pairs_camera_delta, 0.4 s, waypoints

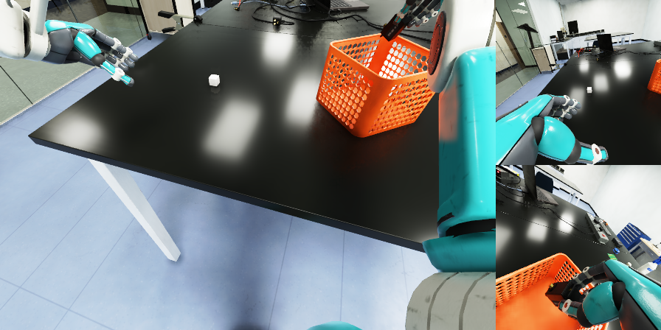R 285 -272 409, -22 38 90, 81 -44 38, 15, tips 9 13 82, 13 38 83, 3 38 84, -9 32 81, -18 33 72. L -162 -131 302, 66 35 67, 26 73 -63, 53, tips 10 1 82, 14 -62 83, 3 -62 83, -8 -62 80, -19 -63 71. Camera 327, 0 -65 -76

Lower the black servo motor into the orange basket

R: position x=+1 y=+8 z=+10 rotation rx=-1.0 ry=+0.6 rz=+0.7 grip=-15 thumb thumb_x=+0 thumb_y=+19 thumb_z=-5 index index_x=+1 index_y=-10 index_z=-4 middle middle_x=+0 middle_y=-8 middle_z=-3 ring ring_x=+0 ring_y=+0 ring_z=+0 little little_x=+0 little_y=+0 little_z=+0 | L: position x=+0 y=+0 z=+0 grip=+1 thumb thumb_x=+0 thumb_y=+0 thumb_z=+0 index index_x=+0 index_y=+0 index_z=+0 middle middle_x=+0 middle_y=+0 middle_z=+0 little little_x=+0 little_y=+0 little_z=+0
